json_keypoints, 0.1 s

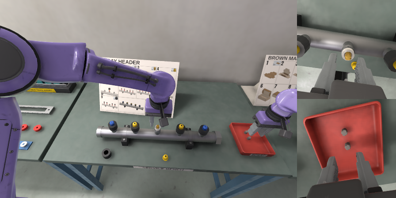R 485 -453 77, 0 0 -100, 0 -100 0, 34. L 456 -6 144, 0 0 -100, 0 -100 0, 34. Base. Head 5 46. Camera 131 6 621, 69 6 -72, 8 -100 0
{"right": {"points": [484.9, -453.3, 197.1, 484.9, -425.9, 77.2, 484.9, -480.2, 77.1]}, "left": {"points": [455.2, -5.5, 264.0, 455.6, -32.8, 144.1, 455.5, 21.6, 144.0]}, "base": [0.0, 0.0, 0.000], "head": [0.079, 0.804]}

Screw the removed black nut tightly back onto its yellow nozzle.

{"right": {"points": [464.4, -439.3, 200.9, 464.8, -411.7, 81.0, 464.7, -466.0, 80.8]}, "left": {"points": [439.9, 28.2, 281.9, 440.0, -1.1, 161.9, 439.9, 57.3, 161.9]}}
